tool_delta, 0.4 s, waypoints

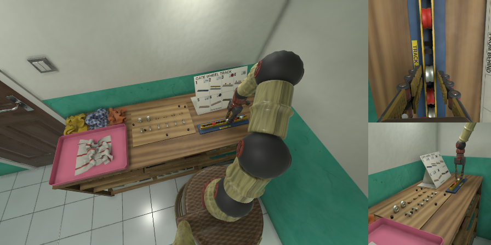R 328 863 555, 0 100 0, -24 0 97, 32. Base. Camera 932, 0 85 52, 100 0 0

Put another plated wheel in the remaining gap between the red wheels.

R507502462 B500500500
